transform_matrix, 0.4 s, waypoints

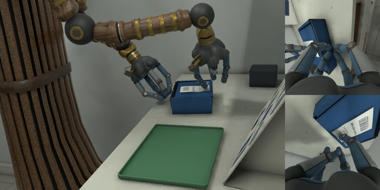R 657 71 900, 7 43 -90, -36 85 38, 0, tips 0 27 161, 40 3 189, -1 35 190, -32 4 189. L 455 57 846, 64 -10 -76, -65 -61 -45, 19, tips 0 20 178, 19 0 178, 0 -19 178, -19 0 178. Base. Camera 837 -1154 1254, -35 89 -30, 94 34 -9
right matrix: -0.931 -0.358 0.068 0.657 -0.297 0.854 0.428 0.071 -0.211 0.378 -0.901 0.900; gripper: 0.000; thumb: 0.000 0.027 0.161; index: 0.040 0.003 0.189; middle: -0.001 0.035 0.190; ring: -0.032 0.004 0.189
left matrix: 0.422 -0.646 0.636 0.455 -0.782 -0.614 -0.104 0.057 0.458 -0.454 -0.765 0.846; gripper: 0.019; thumb: 0.000 0.020 0.178; index: 0.019 0.000 0.178; middle: 0.000 -0.019 0.178; ring: -0.019 0.000 0.178
base: 0.000 0.000 0.000

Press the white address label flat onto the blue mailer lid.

right matrix: -0.928 -0.365 0.078 0.637 -0.301 0.855 0.422 0.066 -0.220 0.368 -0.903 0.893; thumb: 0.000 0.030 0.159; index: 0.044 -0.007 0.191; middle: -0.001 0.032 0.189; ring: -0.031 0.003 0.190
left matrix: 0.422 -0.647 0.635 0.464 -0.781 -0.615 -0.107 0.058 0.460 -0.451 -0.765 0.843; gripper: 0.022; thumb: 0.000 0.021 0.179; index: 0.021 0.000 0.179; middle: 0.000 -0.021 0.179; ring: -0.022 0.000 0.179
